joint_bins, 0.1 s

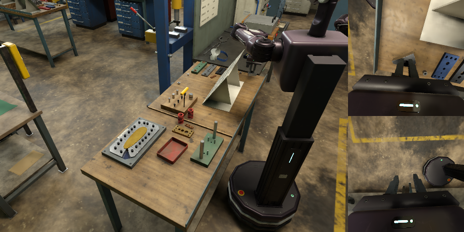R joints 134 57 -141 105 -82 13 60, 439 -393 1074, -7 -18 -98, -93 38 0, 40. L joints 90 18 -111 68 -70 7 126, 568 118 933, 0 0 -100, 27 96 0, 12. Torso joints 818. Base. Camera -1100 587 1826, 77 7 -63, 7 -100 -2

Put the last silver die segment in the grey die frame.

128 128 128 128 128 128 128 92 129 134 131 145 126 122 137 0 128 128 128 128
